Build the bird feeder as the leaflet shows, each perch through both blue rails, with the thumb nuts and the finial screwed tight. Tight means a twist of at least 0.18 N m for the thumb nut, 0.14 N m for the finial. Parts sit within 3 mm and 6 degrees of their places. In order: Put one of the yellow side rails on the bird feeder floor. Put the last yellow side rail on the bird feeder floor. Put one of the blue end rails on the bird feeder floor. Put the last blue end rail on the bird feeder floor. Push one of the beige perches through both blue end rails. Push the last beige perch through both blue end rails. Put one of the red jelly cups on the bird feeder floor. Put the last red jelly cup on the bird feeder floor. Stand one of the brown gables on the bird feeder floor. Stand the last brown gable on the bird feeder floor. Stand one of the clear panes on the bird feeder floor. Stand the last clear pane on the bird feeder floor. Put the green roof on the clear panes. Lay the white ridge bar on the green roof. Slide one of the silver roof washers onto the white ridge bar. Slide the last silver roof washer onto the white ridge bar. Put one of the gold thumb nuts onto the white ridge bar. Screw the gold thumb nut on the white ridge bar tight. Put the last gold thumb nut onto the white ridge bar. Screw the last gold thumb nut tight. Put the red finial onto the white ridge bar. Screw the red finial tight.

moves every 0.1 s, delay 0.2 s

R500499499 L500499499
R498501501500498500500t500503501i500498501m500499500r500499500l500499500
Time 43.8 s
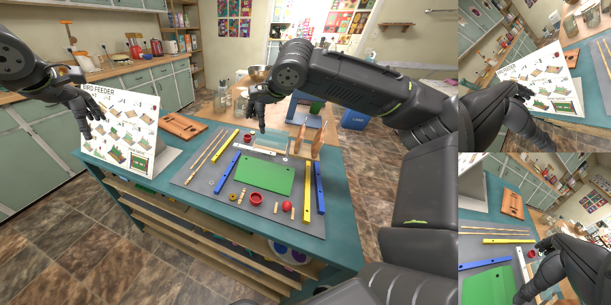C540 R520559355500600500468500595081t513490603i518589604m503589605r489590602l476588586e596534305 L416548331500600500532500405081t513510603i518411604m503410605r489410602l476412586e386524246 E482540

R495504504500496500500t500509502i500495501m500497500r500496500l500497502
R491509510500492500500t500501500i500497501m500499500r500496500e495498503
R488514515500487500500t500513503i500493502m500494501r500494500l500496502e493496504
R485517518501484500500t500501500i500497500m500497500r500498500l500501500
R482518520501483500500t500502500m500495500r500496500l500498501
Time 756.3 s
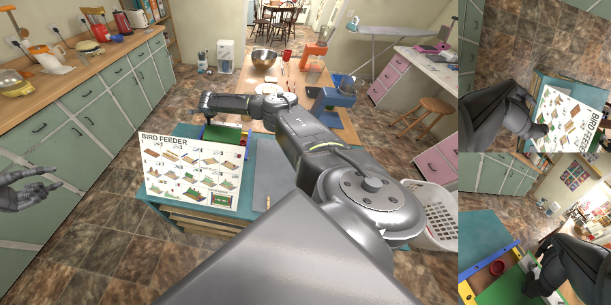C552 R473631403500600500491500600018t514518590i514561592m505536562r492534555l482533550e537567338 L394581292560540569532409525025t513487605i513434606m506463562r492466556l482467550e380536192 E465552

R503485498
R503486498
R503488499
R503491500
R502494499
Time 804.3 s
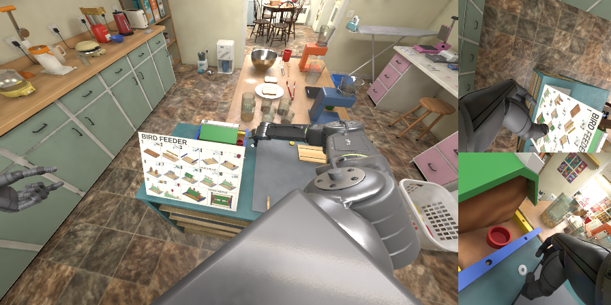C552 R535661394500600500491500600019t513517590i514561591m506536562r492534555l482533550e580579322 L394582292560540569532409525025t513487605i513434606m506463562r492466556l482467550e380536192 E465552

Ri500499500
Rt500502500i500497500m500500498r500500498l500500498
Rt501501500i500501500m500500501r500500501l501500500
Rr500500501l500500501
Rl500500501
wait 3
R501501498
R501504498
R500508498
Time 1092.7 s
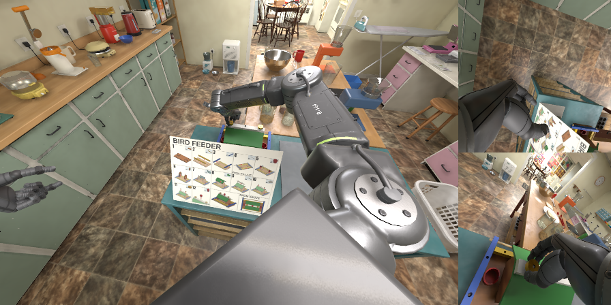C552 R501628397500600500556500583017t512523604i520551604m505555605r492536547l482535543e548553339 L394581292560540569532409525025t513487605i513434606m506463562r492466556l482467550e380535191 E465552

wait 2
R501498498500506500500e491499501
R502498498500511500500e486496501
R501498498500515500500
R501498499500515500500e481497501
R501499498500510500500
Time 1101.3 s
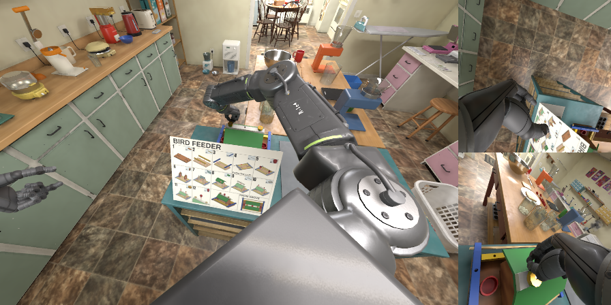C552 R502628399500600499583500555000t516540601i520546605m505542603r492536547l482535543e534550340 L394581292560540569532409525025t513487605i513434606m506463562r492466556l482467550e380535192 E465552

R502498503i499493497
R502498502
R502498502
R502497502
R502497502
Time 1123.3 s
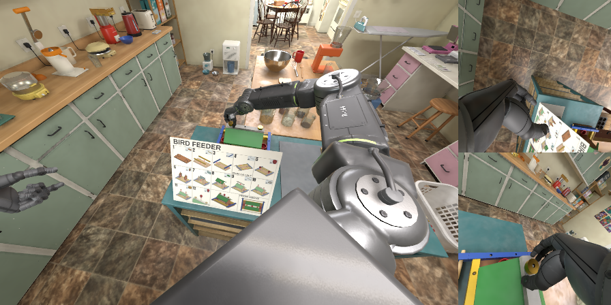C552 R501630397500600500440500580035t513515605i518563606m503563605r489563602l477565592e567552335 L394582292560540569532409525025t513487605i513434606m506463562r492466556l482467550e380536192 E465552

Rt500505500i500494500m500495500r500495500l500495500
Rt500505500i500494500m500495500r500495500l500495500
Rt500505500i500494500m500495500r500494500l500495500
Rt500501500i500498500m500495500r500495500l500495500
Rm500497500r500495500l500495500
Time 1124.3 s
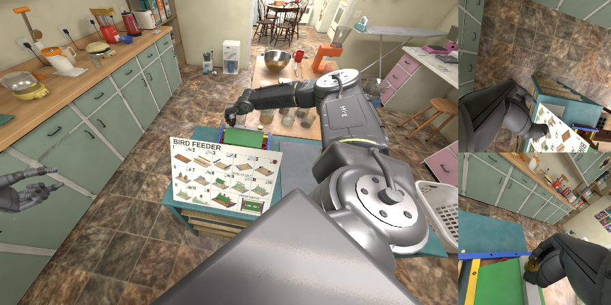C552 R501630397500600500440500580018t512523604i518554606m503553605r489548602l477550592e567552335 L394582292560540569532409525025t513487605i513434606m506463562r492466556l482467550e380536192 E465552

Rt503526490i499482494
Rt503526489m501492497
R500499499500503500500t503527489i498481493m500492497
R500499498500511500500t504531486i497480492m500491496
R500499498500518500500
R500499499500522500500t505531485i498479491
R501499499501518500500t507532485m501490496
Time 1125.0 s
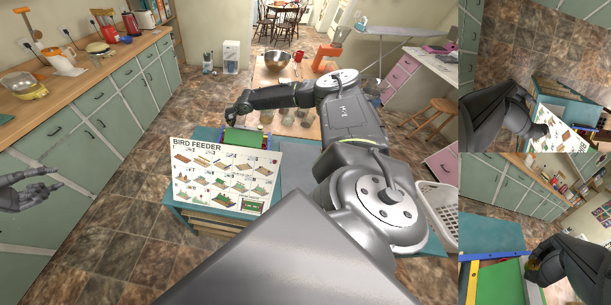C552 R501630397500600499446500584017t511524604i517554606m503553605r489547602l477548592e567552335 L394582292560540569532409525025t513487605i513434606m506463562r492466556l482467550e380536192 E465552

R501499499501511500500t509533484i501478491m501489495
Rt511533484
hold
hold
hold
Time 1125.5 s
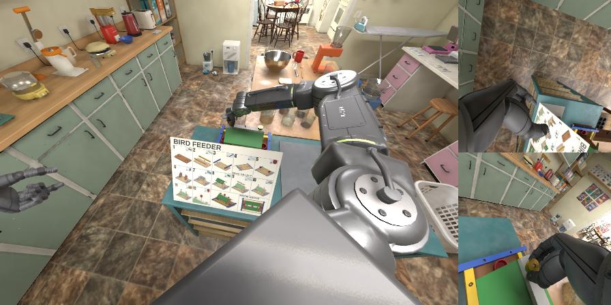C552 R502630397500600500464500593016t508525604i518554606m504554605r489547602l477548592e567553335 L394582292560540569532409525025t513487605i513434606m506463562r492466556l482467550e380536192 E465552

R500499499500507500500
R501499500500513500500t512532484
R501499500500512500500
hold
hold
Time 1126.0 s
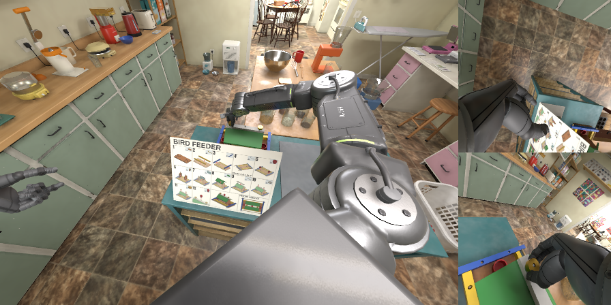C552 R501630397500600500472500596016t508525604i518553606m504554605r489547602l477548592e566553336 L394582292560540569532409525025t513487605i513434606m506463562r492466556l482467550e380536192 E465552

Rt514533484m500488495
hold
R501499499500502500500
R501500499500508500500
R501500499500513500500t516533484e491499503
R501500499500512499500
hold
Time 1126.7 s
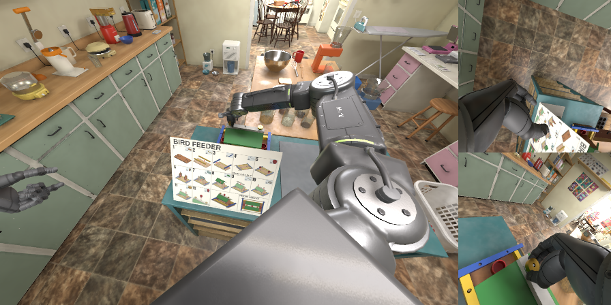C552 R502630397499600500479500598016t508525604i519553606m504554605r489547602l477548592e565554336 L394582292560540569532409525025t513487605i513434606m506463562r492466556l482467550e380536192 E465552

hold
Rt516533483
hold
R501499499500502500500
R501499499500508500500t517534482i498478490
R501499500500513500500
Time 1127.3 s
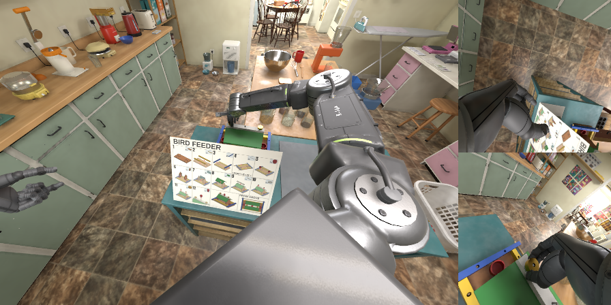C552 R502629397500600500487500599016t509525604i519553606m504554605r489547602l477548592e563553337 L394582292560540569532409525025t513487605i513434606m506463562r492466556l482467550e380536192 E465552

R501499500500512500500
Rt516534482i502477491m500490496
hold
hold
Rt511527489i502483494m500494497
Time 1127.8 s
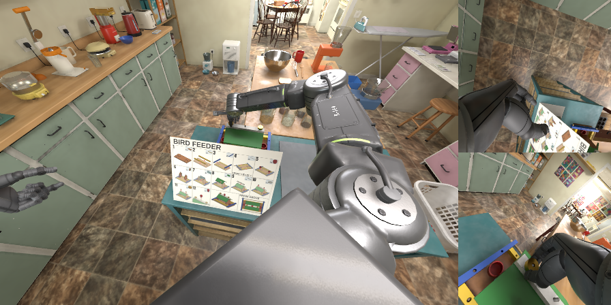C552 R502629397500600500499500600017t512524604i514555606m503553605r489547602l477548592e562553337 L394582292560540569532409525025t513487605i513434606m506463562r492466556l482467550e380536192 E465552

Rt504510498i501494499m500498500
Rt499500500i499500500m500501500r500501500l500501500
Rt500499500i498501500m500502500r500502500l500502500
R500500499t501498500i498502500m500502500r500503500l500503500
Rt501498500i499502500m500503500r500503500l500503500
Rt502495499i500505499m500505500r500507500l500507500
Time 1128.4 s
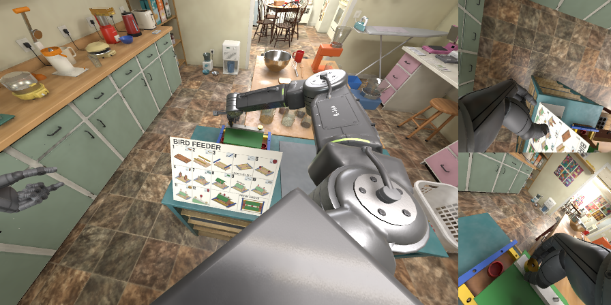C552 R502629397500600500499500600021t510522605i514556606m503554605r489548602l477549592e561553337 L394582292560540569532409525025t513487605i513434606m506463562r492466556l482467550e380536192 E465552

Rt502490499i501511498m501511500r500513500l500515500
Rt501490500i503510499m501511500r500517500l500514500
Rt501494500l500511500
Ri502502501l500506500
Ri501500500
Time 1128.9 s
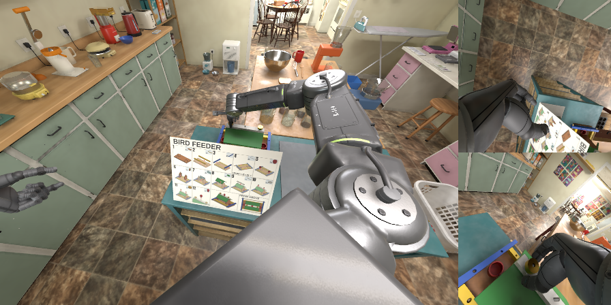C552 R502629397500600500500500600040t512513604i515566605m503564605r489561602l476563592e561553337 L394582292560540569532409525025t513487605i513434606m506463562r492466556l482467550e380536192 E465552

hold
hold
R500499498i501500500
hold
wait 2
R501496499500499500500
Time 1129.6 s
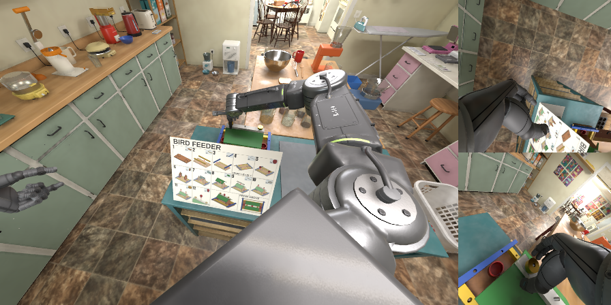C552 R501629397500600500500500600044t513511604i518568605m503568605r489568602l476569592e561553337 L394582292560540569532409525025t513487605i513434606m506463562r492466556l482467550e380536192 E465552

R501493499500497500500
R501488499500494500500
R502486498500492500500
R509485497500489500500
R517486496500486500500
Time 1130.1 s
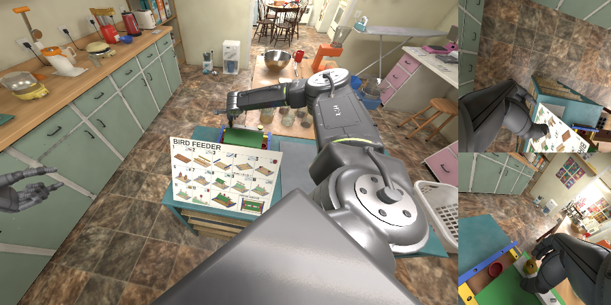C552 R502627397500600500495500600044t513511604i518568605m503568605r489568602l476569592e562552337 L394582292560540569532409525025t513487605i513434606m506463562r492466556l482467550e380536192 E465552

R525490495500484501500
R530494493500483501500
R533498493500481500500
R534499493499481500500
R534499492499480500500
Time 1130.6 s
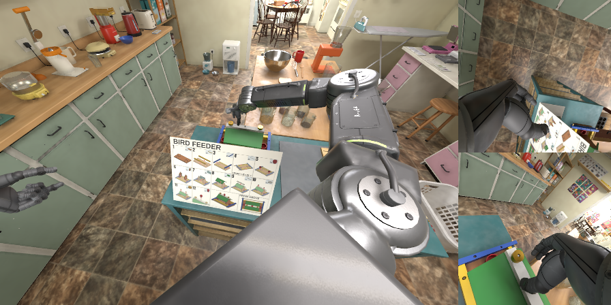C552 R510622395500600501473499596044t513511604i518568605m503568605r489568602l476569592e573551333 L394582292560540569532409525025t513487605i513434606m506463562r492466556l482467550e380536192 E465552

R534499491500480500500
R534499491500481500500
R534500492500481500500
R531501493500483500500
R527502493500484500500
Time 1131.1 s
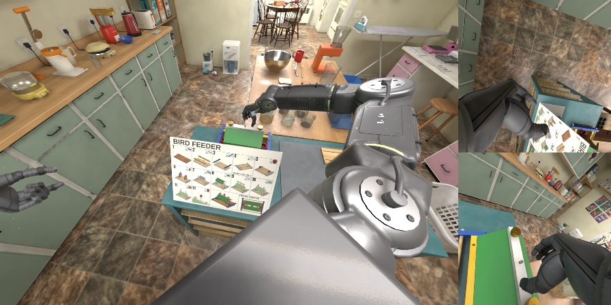C552 R525622392500600500445500584044t513511604i518568605m503568605r489568602l476569592e587551324 L394582292560540569532409525025t513487605i513434606m506463562r492466556l482467550e380536192 E465552

R522505494500486500500
R519507495500488500500
R513507497500491500500
R509504498500494500500
hold
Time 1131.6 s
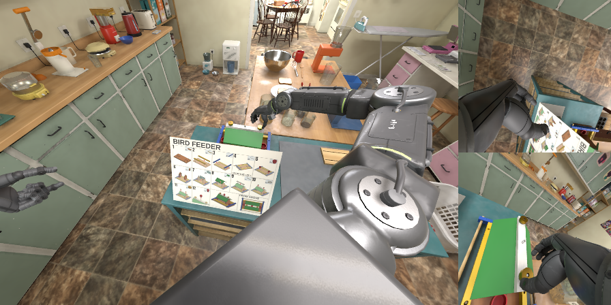C552 R536625390500600500428500569044t513511604i518568605m503568605r489568602l476569592e593552319 L394582292560540569532409525025t513487605i513434606m506463562r492466556l482467550e380536192 E465552

hold
hold
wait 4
R499499498
hold
hold
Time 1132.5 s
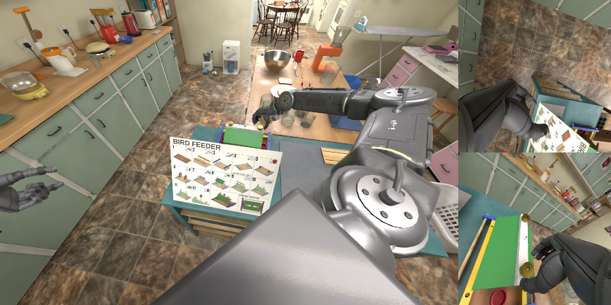C552 R537625390500600500425500567044t513511604i518568605m503568605r489568602l476569592e594553319 L394582292560540569532409525025t513487605i513434606m506463562r492466556l482467550e380536192 E465552

hold
R501500498
R502502498
R502503498
R502504498
R501505498
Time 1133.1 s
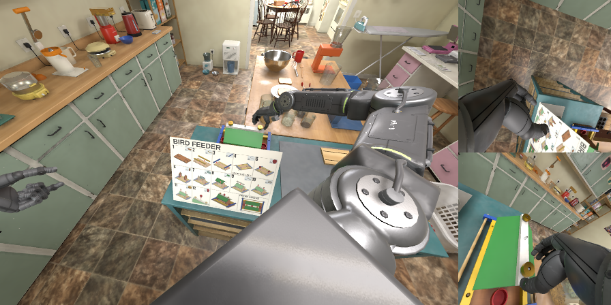C552 R537626390500600500425500567044t513511604i518568605m503568605r489568602l476569592e594553319 L394582292560540569532409525025t513487605i513434606m506463562r492466556l482467550e380536192 E465552

R502506498
R502505498
R502503497
hold
R500500498
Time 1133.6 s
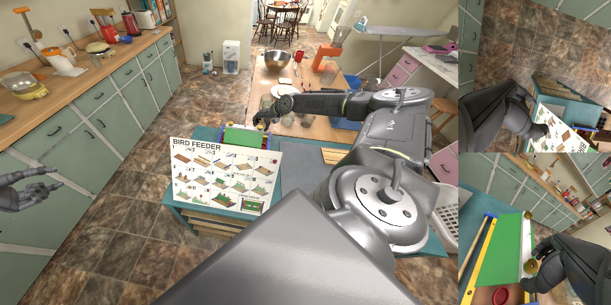C552 R538629389500600500425500567044t513511604i518568605m503568605r489568602l476569592e594553319 L394582292560540569532409525025t513487605i513434606m506463562r492466556l482467550e380536192 E465552

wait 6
R500500499t500503500i500497500m500497500r500497500l501498500
Rt500505500i500495500m500495500r500495500l501496500
Rr500495500
Rt500504500i500495500m500495500r500495500l500496500
Rt500504500i500496500m500495500r500495500l500496500
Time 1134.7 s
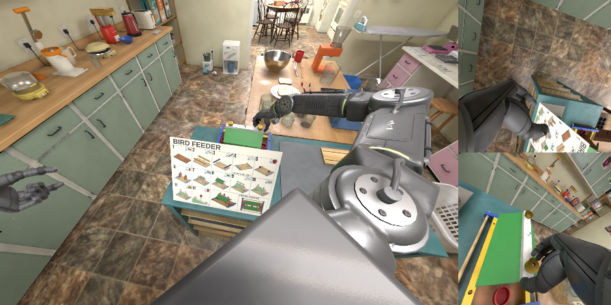C552 R538629389500600500425500567040t513513604i518565605m504565605r489566602l477567592e593553319 L394582292560540569532409525025t513487605i513434606m506463562r492466556l482467550e380536192 E465552

Ri500496500m500495500r500495500l500496500
Rt499503500i500496500m500495500r500495500l500496500
Rt499503500i500496500m500495500r500494500l500496500
Rt500503500i500496500m500495500r500494500l500496500
Rt500503500i500496500m500495500r500494500l500495500
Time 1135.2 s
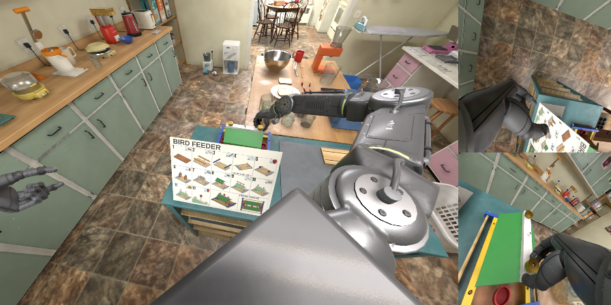C552 R538629389500600500425500567028t513518604i518559605m504558605r489558602l477561592e593553319 L394582292560540569532409525025t513487605i513434606m506463562r492466556l482467550e380536192 E465552

Rt500504500i500496500m500501500r500494500l500495500
Ri500501500m500501499r500494500l500495500
Rt500499500i500499500m500498499r500498500l500495500
Rt501512497i499492498m500493498
Rt503524491i499485495m500490497
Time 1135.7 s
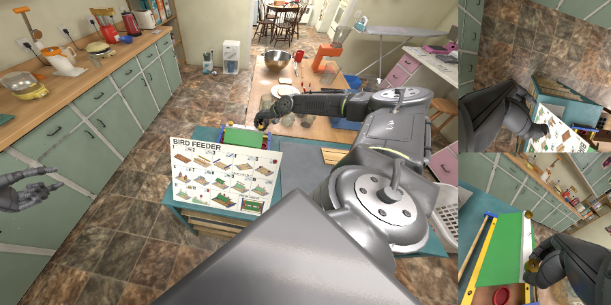C552 R538629389500600500425500567022t513522604i518556606m503556606r489549602l477554592e594553319 L394582292560540569532409525025t513487605i513434606m506463562r492466556l482467550e380536192 E465552

Rt504533486i499481493m500488496
Rt503531486
Rt502528488r500499500l500498500
R501499499500501500500t501521492i499486495m501490496
R500499499500508500500t500520492
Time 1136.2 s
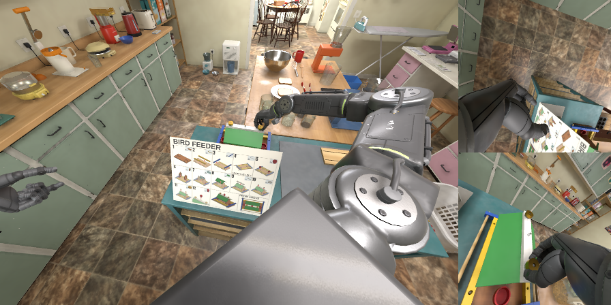C552 R538629389500600500425500567016t514525604i518555605m502554606r489549602l477551592e594553319 L394582292560540569532409525025t513487605i513434606m506463562r492466556l482467550e380536192 E465552

R500499499500515500500
R500499498500520500500
R501499498500521500500
R501498499500515500500t503523491i500486495m501488495
Rt505526490i499484495m501487495
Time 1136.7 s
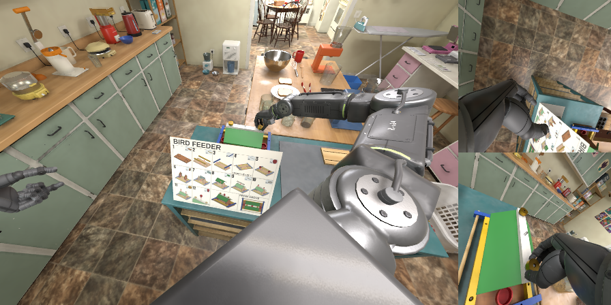C552 R538629389500600500438500579017t511525604i518554605m503555606r489548602l477549592e594553318 L394582292560540569532409525025t513487605i513434606m506463562r492466556l482467550e380536192 E465552

Rt507529487i499483494m501485494
Rt508530486
Ri499483493
R501499498500502500500
R501499498500507500500
R501499498500512500500
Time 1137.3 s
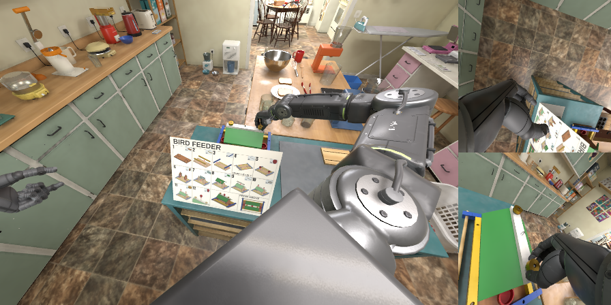C552 R538629389500600500446500584016t510526603i519553605m503556606r489548602l477549592e595553318 L394582292560540569532409525025t513487605i513434606m506463562r492466556l482467550e380536192 E465552

R501499498500511500500
hold
Rt509530486m501484493
R501499499
hold
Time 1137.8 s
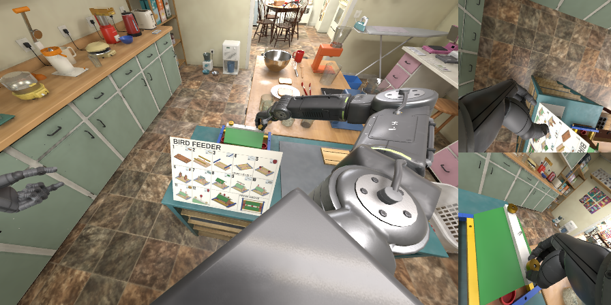C552 R538629389500600500456500590016t509526603i519552605m503556606r489548602l477549592e595553318 L394582292560540569532409525025t513487605i513434606m506463562r492466556l482467550e380536192 E465552

R501499499500502500500
R501499498500508500500
R501499498500513500500t510530486m501483493
R501498499500511499500
hold
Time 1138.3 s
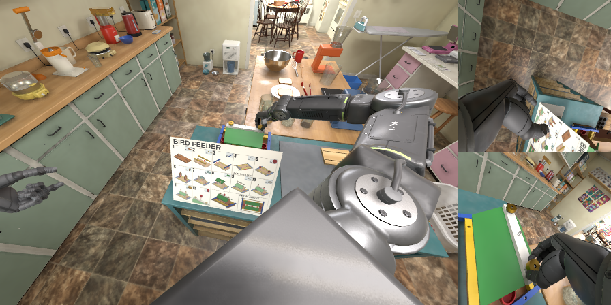C552 R538629389500600500459500591016t510526603i519552605m503556606r489548602l477549592e595553318 L394582292560540569532409525025t513487605i513434606m506463562r492466556l482467550e380536192 E465552

hold
R501499499500501500500
hold
hold
R501499498499508500500
R502499499500513500500
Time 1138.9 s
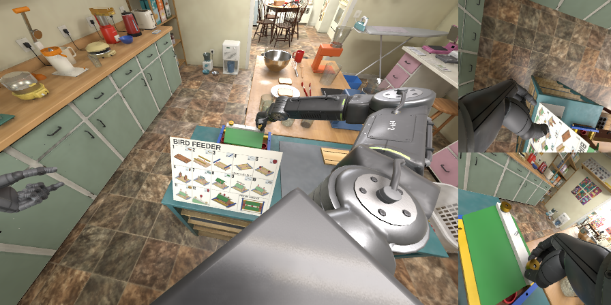C552 R538629389500600500468500595016t512526604i519552605m502556606r489548602l477549592e594553318 L394582292560540569532409525025t513487605i513434606m506463562r492466556l482467550e380536192 E465552

R502498499500512500500
hold
R501498498500503500500
Rm502483492
hold
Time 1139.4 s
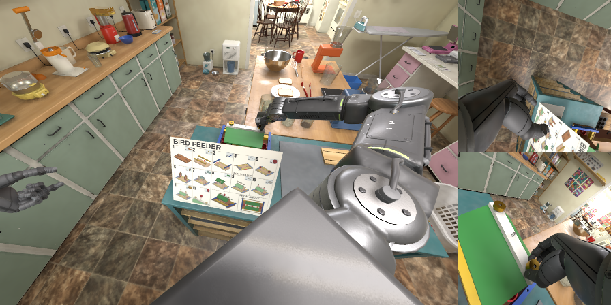C552 R538629389500600500479500598015t512526604i519552605m502556606r489548602l477549592e594553319 L394582292560540569532409525025t513487605i513434606m506463562r492466556l482467550e380536192 E465552

R501499499
R501499499500501500500
R501499499500507500500
R501499499500513500500
R501499499500512500500
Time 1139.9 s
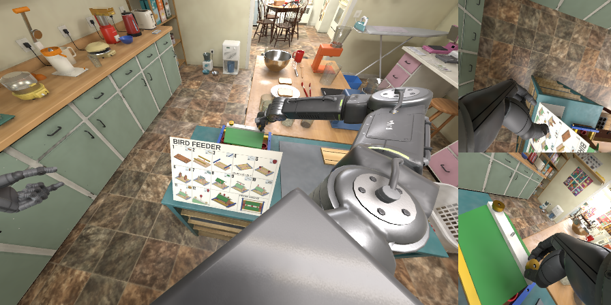C552 R538629389500600500480500598016t513526604i519552605m505556606r489548602l477549592e593553319 L394582292560540569532409525025t513487605i513434606m506463562r492466556l482467550e380536192 E465552

hold
R501499499
Rt510530485i497485494m499482491
hold
R501499499500502500500
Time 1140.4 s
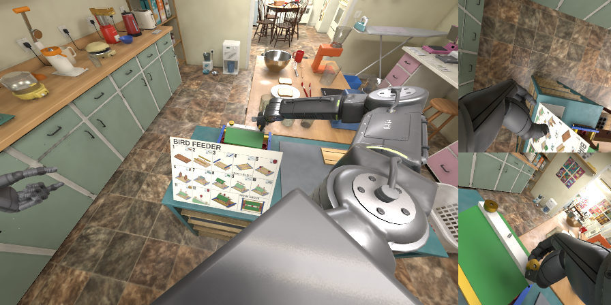C552 R538629389500600500492500600016t511526604i519551605m506556606r489548602l477549592e593553320 L394582292560540569532409525025t513487605i513434606m506463562r492466556l482467550e380536192 E465552

R501499499500507500500
R501499499500513500500
R501499499500512500500
hold
Rt511531485i500486495m498482492
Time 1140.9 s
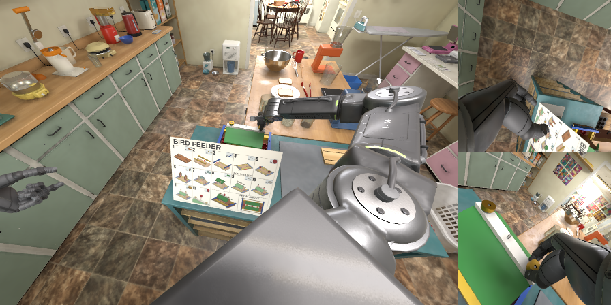C552 R538629389500600500499500600016t512525604i517552605m506556606r489548602l477549592e592554321 L394582292560540569532409525025t513487605i513434606m506463562r492466556l482467550e380536192 E465552

hold
hold
Rt505516495i499493498m501491497
R501499498t492490502i500505501m501502500
Rt492482506i500507502m502512505r500501500l500501500
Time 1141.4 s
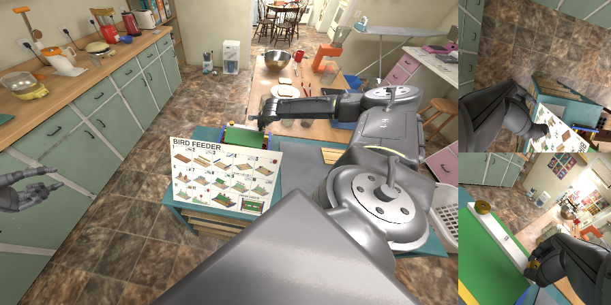C552 R538629389500600500504500600003t521534601i518547603m502553605r489548602l477549592e591554321 L394582292560540569532409525025t513487605i513434606m506463562r492466556l482467550e380536192 E465552

Rt491480505i500508501m501512503r500504500l500504500
Rt494484504i500506501m501508501r500505500l500505500
Rt495485503i500505500m500506500r500505500l500505500
Rt496480502i500509500m500508500r500510500l499513500
Rt496475501i500512500m499510500r500513500l499515500
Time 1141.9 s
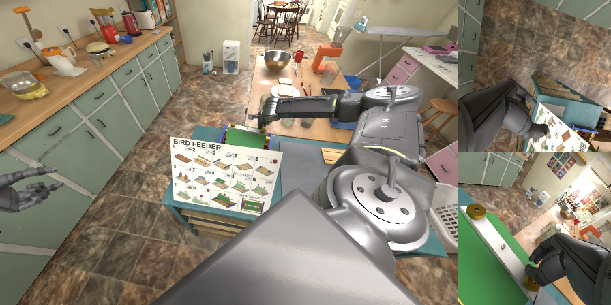C552 R538628389500600500505500600013t516530602i517554605m505558606r489551602l477552592e591554321 L394582292560540569532409525025t513487605i513434606m506463562r492466556l482467550e380536192 E465552

Rt496474501m499506500
Rt495475500r500509500l501507499
Rt495479500
hold
hold
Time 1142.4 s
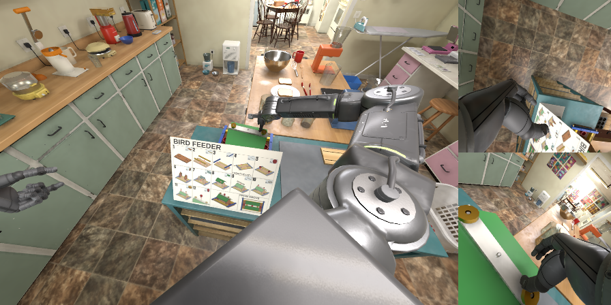C552 R538628390500600500505500600044t514511604i517567605m504568606r489565603l476568592e591553322 L394582292560540569532409525025t513487605i513434606m506463562r492466556l482467550e380536193 E465552

R503505499t496499500
Rt497504500
Rt497507501
Rt497509500
Rt497509500
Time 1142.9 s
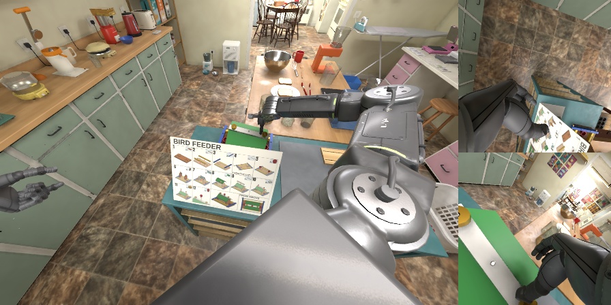C552 R538628389500600499505501600057t512498604i517567605m504568606r489568603l477570591e591553322 L394582292560540569532409525025t513487605i513434606m506463562r492466556l482467550e380536193 E465552

Rt497510500
Rt498508500
Rt498506500
Rt498502501
Rt497497501
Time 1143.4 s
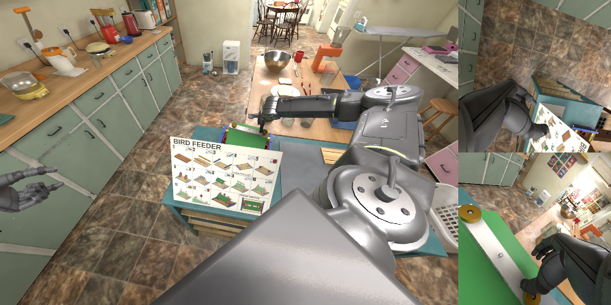C552 R538628389500600499505501600043t512512604i517567605m504568606r489568603l477570591e591553322 L394582292560540569532409525025t513487605i513434606m506463562r492466556l482467550e380536193 E465552

Rt497494501
Rt497492501
Rt497490501
R501502499t497489501
R501502500t497488501
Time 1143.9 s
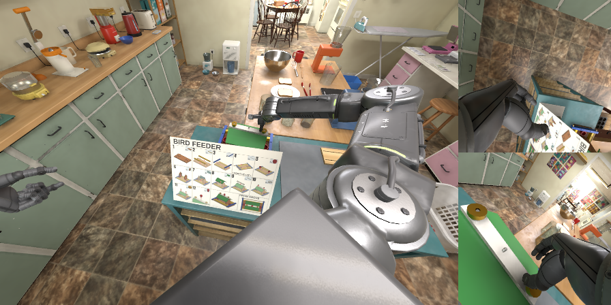C552 R538628389500600500505500600037t513518604i517567605m504568606r489568603l477570591e591554322 L394582292560540569532409525025t513487605i513434606m506463562r492466556l482467550e380536192 E465552

R501501500t497488500
R500500500t498490500
hold
hold
hold
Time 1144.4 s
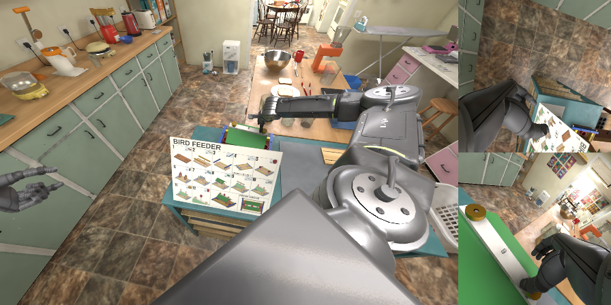C552 R538628390500600500505500600046t512509605i517567605m504568606r489568603l477570591e591554321 L394582292560540569532409525025t513487605i513434606m506463562r492466556l482467550e380536192 E465552

Rt501504500
Rt502506500
Rt502506500
R500499499
hold
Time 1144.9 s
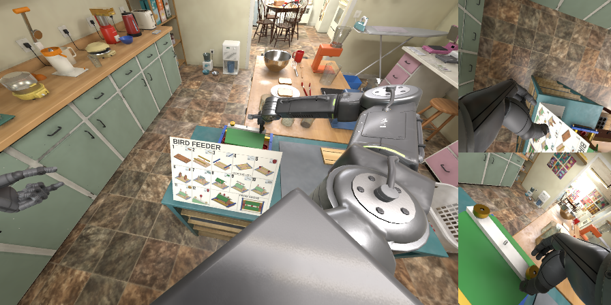C552 R538628390500600500505500600046t512509605i517567605m504568606r489568603l477570591e590554322 L394582292560540569532409525025t513487605i513434606m506463562r492466556l482467550e380536192 E465552

hold
R500496499500499500500
R500492499500497500500
R501486499500495500500
R501482498500493500500
R501480499500493500500
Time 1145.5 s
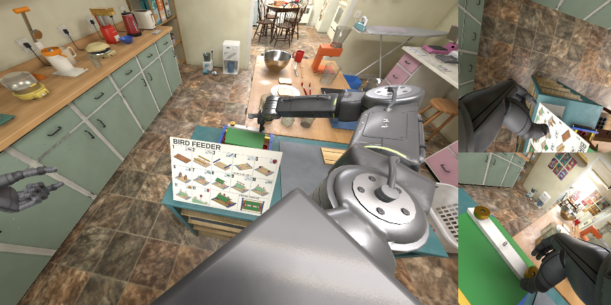C552 R538627390500600500503500600044t512511605i517567605m504568606r489568603l477570591e591553321 L394582292560540569532409525025t513487605i513434606m506463562r492466556l482467550e380536192 E465552

R500481499500493500500
R500483500500494500500
R500487500500495500500
R500492499
hold
